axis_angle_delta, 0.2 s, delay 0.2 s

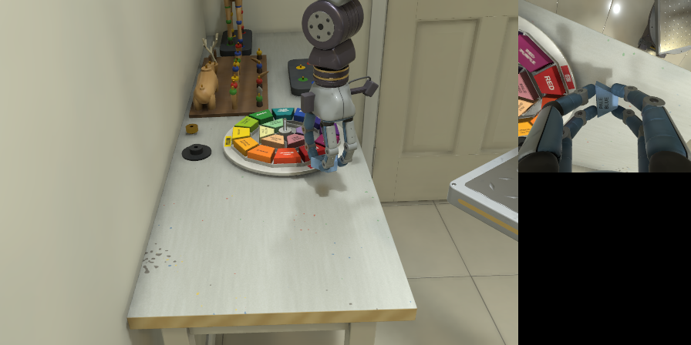R 612 152 74, 0 0 -100, -98 21 0, 19, tips 18 -18 146, 18 17 146, -18 18 146, -18 -18 146. Base. Camera 14 685 550, 71 -45 -54, -56 -83 -5

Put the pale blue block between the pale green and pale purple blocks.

position: 6.6 -2.7 1.1; rotation: -0.01 0.01 -1.00 15.6; gripper: 0.4; thumb: 0.0 0.4 -0.1; index: 0.0 -0.5 -0.1; middle: 0.0 -0.5 -0.1; ring: 0.0 0.5 -0.1
